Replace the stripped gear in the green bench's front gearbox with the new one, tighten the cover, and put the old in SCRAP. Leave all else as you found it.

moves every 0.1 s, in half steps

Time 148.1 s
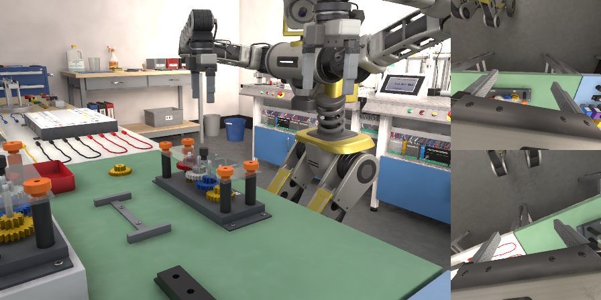C515 R482535517500600500540500409110e468496586 L548520433500600500541500409110e618480444

hold
hold
L500502500502502501500
L503504500502504501500
L504506501503506503500
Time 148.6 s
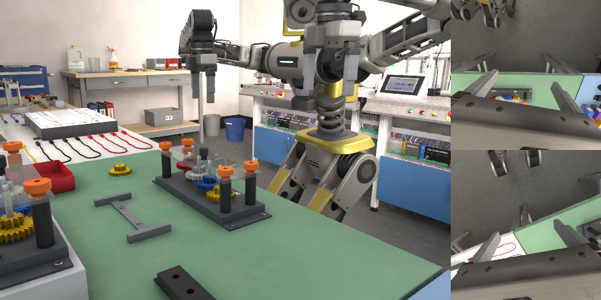C515 R482535517500600500541500409110e468496586 L548521432499600501540501408110e618481444

L504506501505508504500
L503510503506512505500
L502512504506514505500
L500514506508516506500e505526494
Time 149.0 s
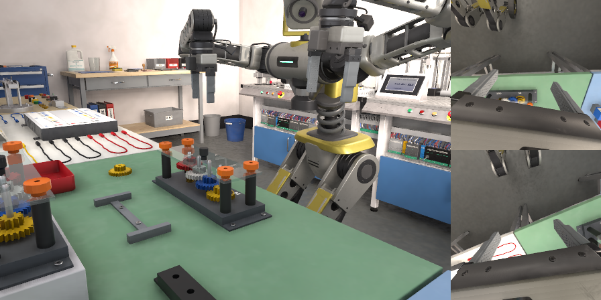C515 R482535517500600500541500409110e468496586 L549523433496600506531507405110e620485443

L499516507509520508500e505536491
L498518509509526508500e503538490
L493520512511528509500e498540487
L489518517509532511500e493542486
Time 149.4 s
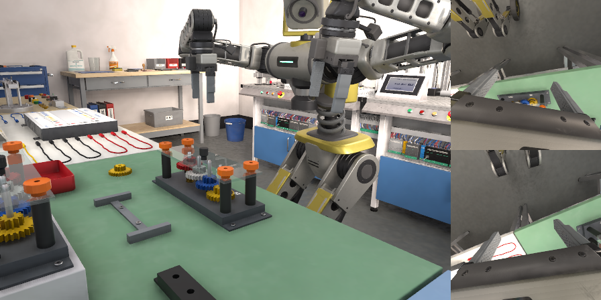C515 R482535517500600500541500409110e468496586 L548527435491598515511516402110e621493441

L483518520508536512500e490540487
L479516522507538511500e484538484
L474514525505540512500e479538482
L471512528504544514500e473532482
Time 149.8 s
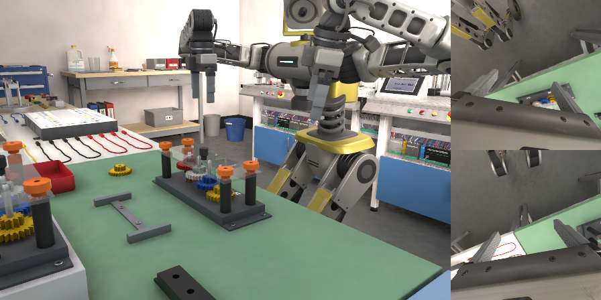C515 R482535517500600500541500409110e468496586 L543530441487596523480520404110e618501438

L468508528502548513500e467526483
L467504530501550511500e461522481
L466500531498550512500e459520484
L467496533495550512500e455514483
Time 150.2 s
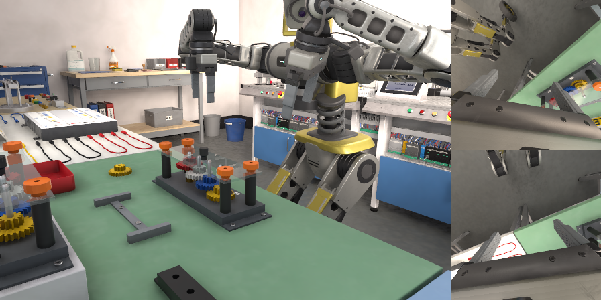C515 R482535517500600500541500409110e468496586 L536531447489595528444517419110e610506434

Re502498501 L469492531492550509500e458500485
Re502500501 L470490530491550508500e458490488
L471486528488552508500e458486491
L474482528486554507500e457478492
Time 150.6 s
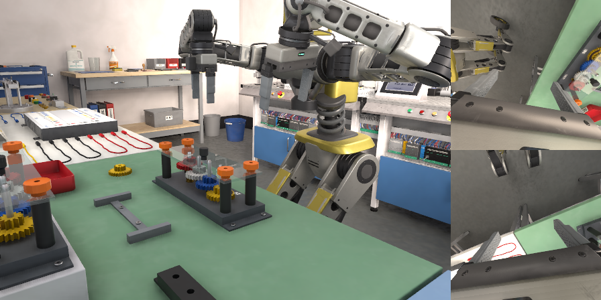C515 R482535517500600500541500409110e468496586 L530529453492597524417507444110e600506431

L479482524485546506500e463474495
L483484520485540503500e469470497
L486484514486538501500e470472498
L488484511486534501500e473470501
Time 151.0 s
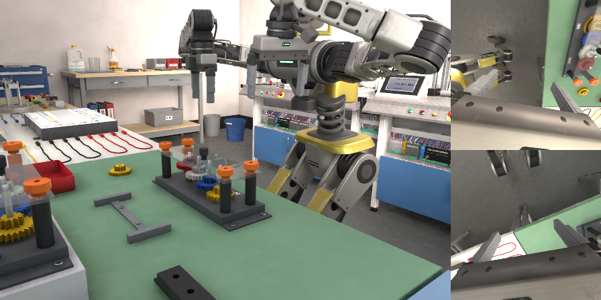C515 R482535517500600500541500409110e468496586 L526525457497599515404501471110e593499431

L492484509486530501500e482468503
L494484508484526500500e485470503
L496486505487522500500e483476504
L497488503488520498500e488474505
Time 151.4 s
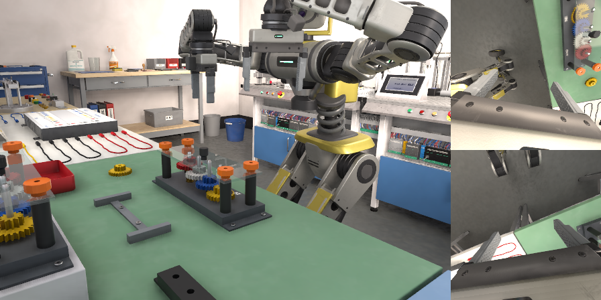C515 R482535517500600500541500409110e468496586 L525522459499600505400499490110e589493431

L499490502491516498500e490478505
L499492502493512499500e495484503
L500496500496508499500e496492502
L500496500
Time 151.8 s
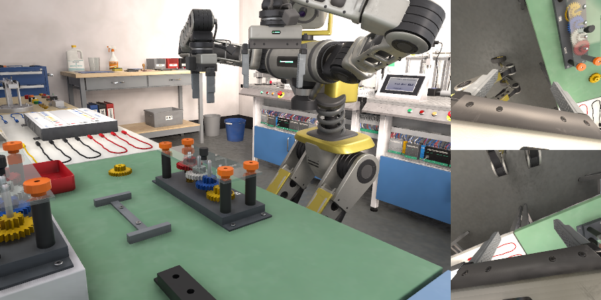C515 R482535517500600500541500409110e468496586 L525520459500600500400500499110e588490432

hold
hold
hold
R500482500e504480498
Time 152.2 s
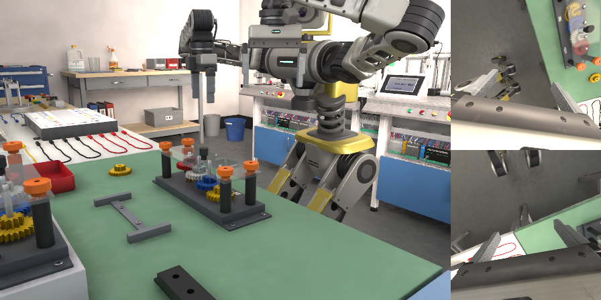C515 R482535517500600500541500409110e468496586 L525520459500600500400500498110e587489432

R500464500e508460499
R500454500e512450502
R500458500e512452505
R500474500e509470502
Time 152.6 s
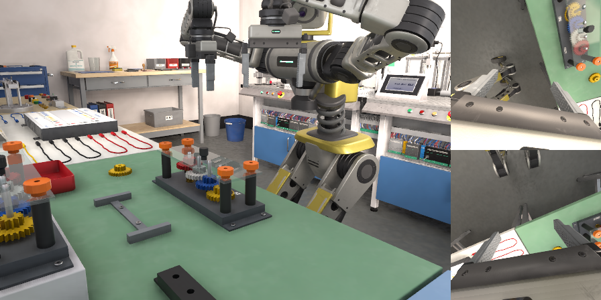C515 R482526517500600500540500409110e470486586 L525520459500600500400500498110e587489432

hold
hold
hold
hold
B500500506
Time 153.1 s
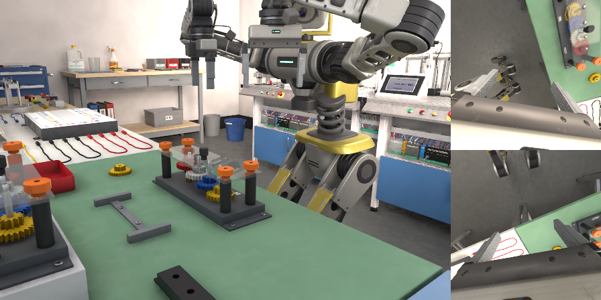C515 R482525517500600500541500409110e470485586 L525520459500600500400500498110e587490432

B500500516
B500500528
R501500498 B500500538
B500500548
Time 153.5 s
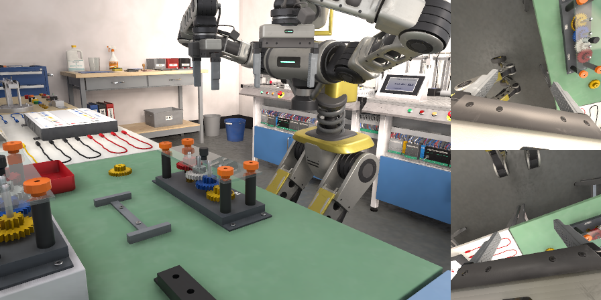C515 R485525510500600500547500412110e469485579 L533520456500600500400500491110e597490433

L501500498 B500500557
R501500498 B500500565
L503500500 B500500571
B500500575
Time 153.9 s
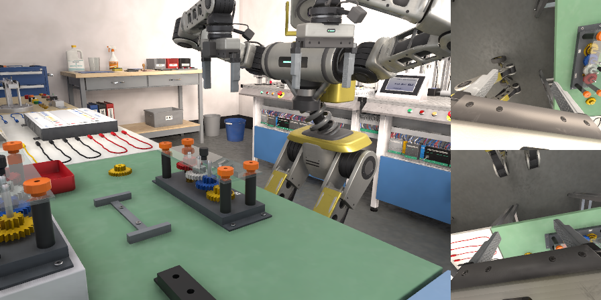C515 R497525494500600500563500423110e467485558 L554520450500600500404500472110e621490440

B500500577
B500500578
B500500577
B500500575
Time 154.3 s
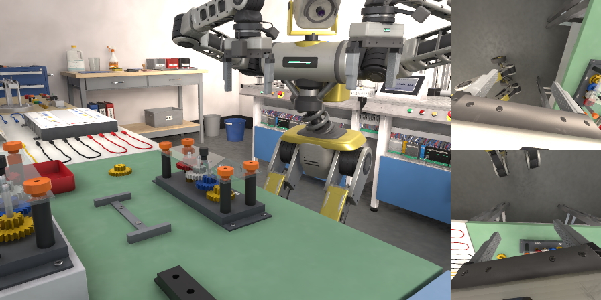C515 R514525478500600500580500439110e471485533 L580520448500600500413500450110e648490455

B500500570
B500500564
B500500557
B500500549
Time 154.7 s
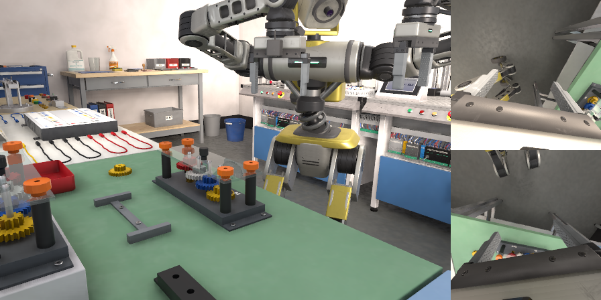C515 R531525468500600500590500456110e478485514 L602520452500600500425500434110e667490472

L498500499 B500500539
B500500527
R497500500 B500500516
L497500500 B501500506
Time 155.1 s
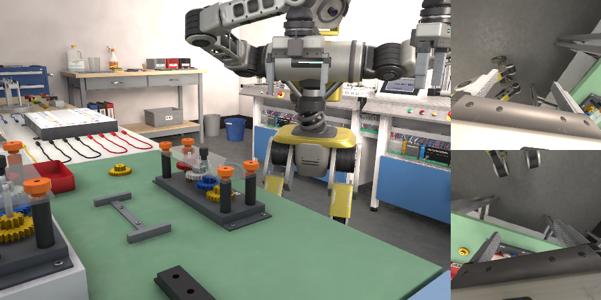C515 R539525465500600500593500464110e482485506 L611520455500600500431500428110e674490480

B508500501
B519500499
B531500500
B541500501
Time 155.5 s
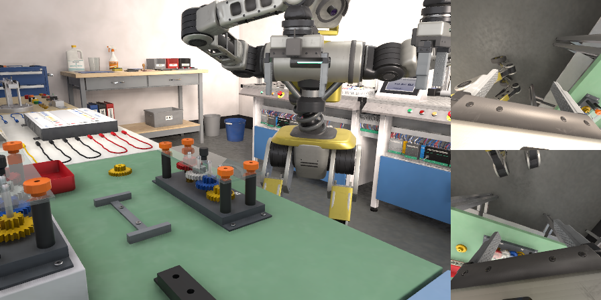C515 R537525458500600500594500465110e479485499 L608520448500600500431500428110e672490473

B550500501
B557500501
B562500501
B565500501
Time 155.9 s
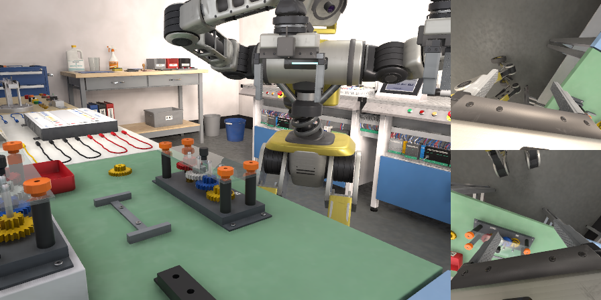C515 R530525439500600500594500465110e471485476 L602520429500600500431500427110e663490451

B566500501
B564500501
B560500501
B554500501
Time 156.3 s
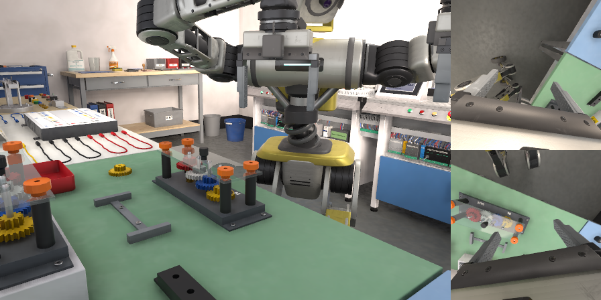C515 R519525409500600500594500465110e462485450 L591520399500600500431500427110e654490425

B546500501
B536500501
B525500500
B514500500
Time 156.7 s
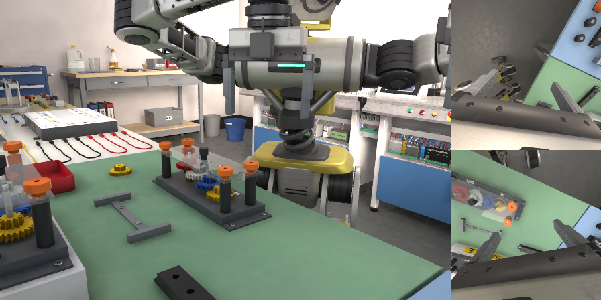C515 R514525393500600500594500465110e456485434 L585520384500600501432500427110e648490410

B504500497
B500500486
B499500471
R497500500 L497500497 B500500455
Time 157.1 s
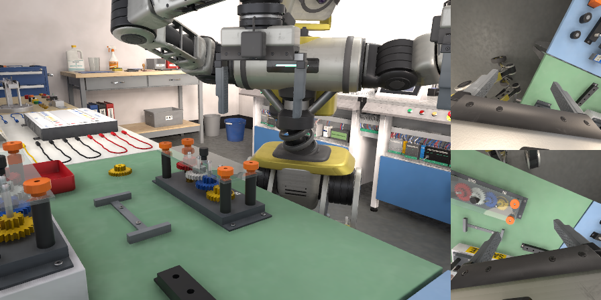C515 R510525394500600500592500462110e454485437 L581520382500600500429500430110e645490405

R497500500500502500500 B501500443
R497500500 L497500500 B501500435
B500500431
R499500502 B500500432
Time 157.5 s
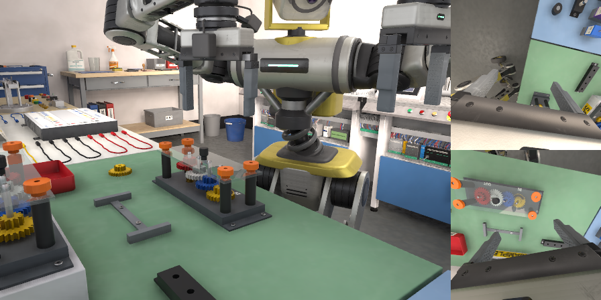C515 R492525402500600500583500444110e445485455 L560520377500600500417500445110e627489388

B500500437
B500500446
B500500459
R503500500 B500501475
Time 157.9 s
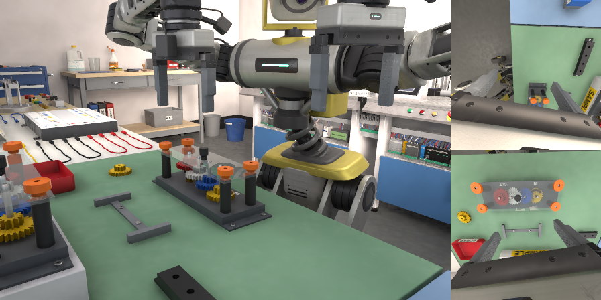C515 R479525413500600500573500431110e441485472 L541520376500600500409500459110e609489376

L503500500 B500501490
R503500497
R501500498 L503500500
hold
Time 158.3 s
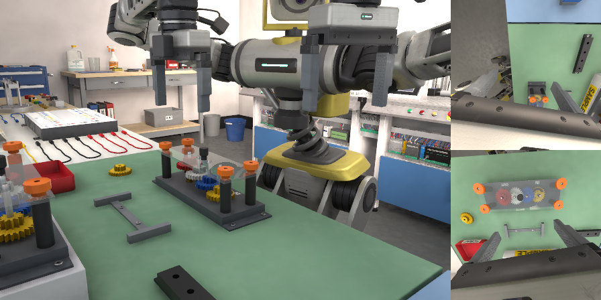C515 R478525413500600500571500430110e441485474 L540520376500600500408500461110e608490375

hold
R499500502500506500460 L499500502500502500460
R499500510500540500460 L492500504500512500460
R500500518500576500460 L484500507500522500460
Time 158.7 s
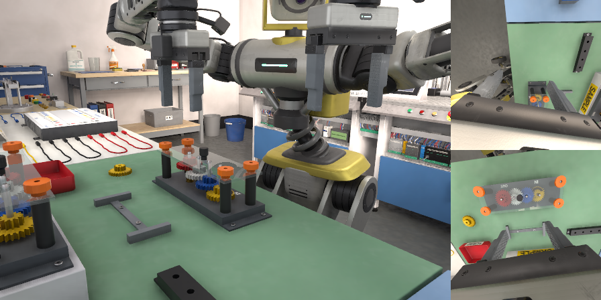C515 R478525414500600500562500422070e441485474 L539520376500600500407500464076e607489374

R498500530500596500468 L469500515500534500461
R498500540500602500500 L455500522500542500500
R498500548500606500500e484476541 L446500527500546500500
R499500551500606500500e485472545 L441500529500548500500
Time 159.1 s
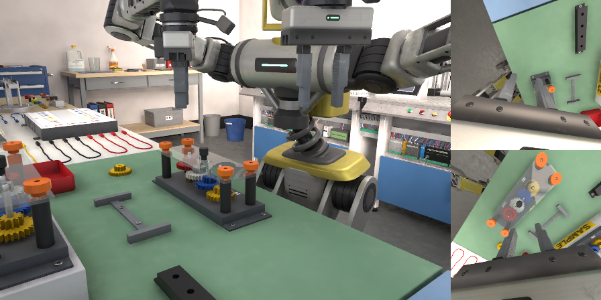C515 R478526422500600500492500400038e438481481 L530520381500600500400500493037e599486372

R499502551500606500500e486476548 L440506531500548500500
R499510551500606500500e487480547 L439512529500546500500
R499520551500606500500e487484547 L441526529500544500500
R497528553500606500500e487488547 L443540528500542503500
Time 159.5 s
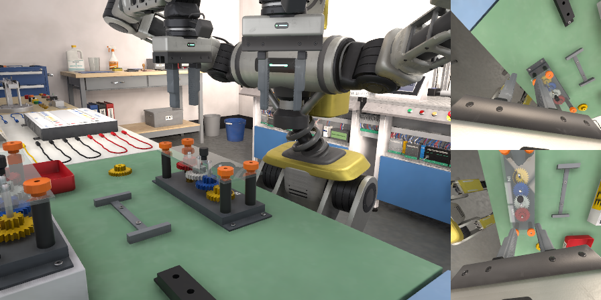C515 R478528434500600500424500435038e435476492 L517523387501600500404500528037e585484370

R497538553501606498500e488490548 L446548527499542502500
R499544551501606498500 L448552527500542500500
R498546548500606500500 L448554524500540500500
R498546543500606500500 L449554523502540501500e449514499
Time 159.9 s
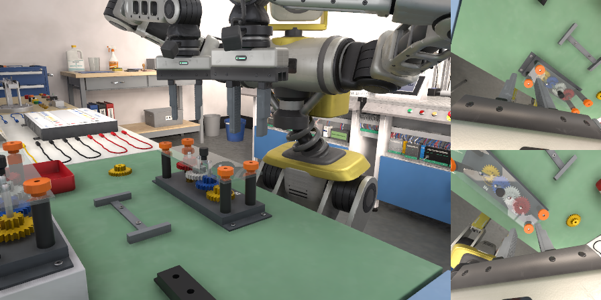C515 R477537445500600500400500509038e433475501 L506534393501600500417500556037e573487369

R500542534500606500500 L456552521502542501500
R499540526500606500500 L467552517499546502500
R500536516500606500500e506486505 L481548510499546502500
R499530507500606500500e510484498 L490540505500546500500
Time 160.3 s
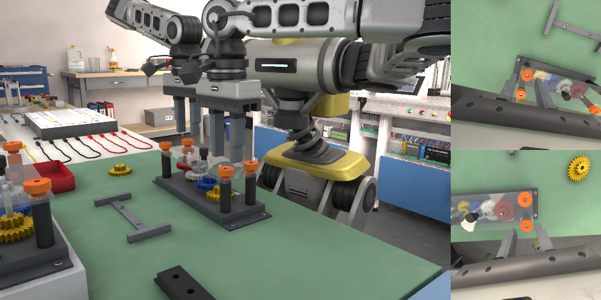C515 R477546451500600500437500577038e433473505 L498546397500600500440500580037e565491369

R502524501500606500500e511482493 L497532500500542500500
R500522500500602500500e512484492 L500526500500538500500
R500518500500582500500e511486493 L500516500499524502500
R500514500500556500500 L500508500499510502500
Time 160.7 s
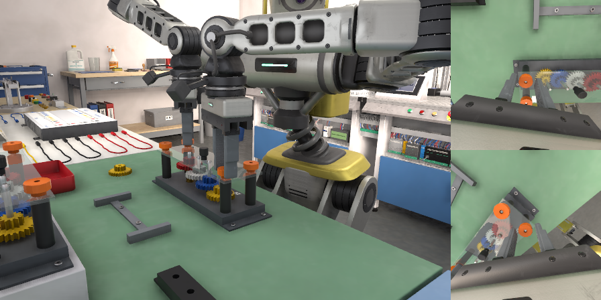C515 R477551451500600500504500600038e435470504 L498551397500600500464500593037e564494368

R500508500500530500500 L500504500
hold
hold
hold
